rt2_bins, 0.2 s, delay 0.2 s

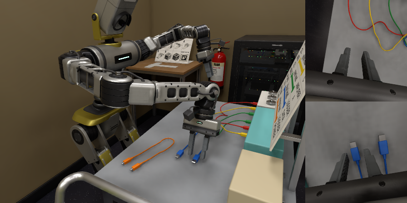R 516 -157 874, -1 -30 -95, -100 2 0, 32. L 415 294 1028, 29 1 -96, 1 -100 -1, 25. Base. Camera 701 -727 1292, -49 79 -37, 86 51 -3

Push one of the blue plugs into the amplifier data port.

0 128 128 127 128 128 128 180 128 128 128 128 128 128 197 128 128 128
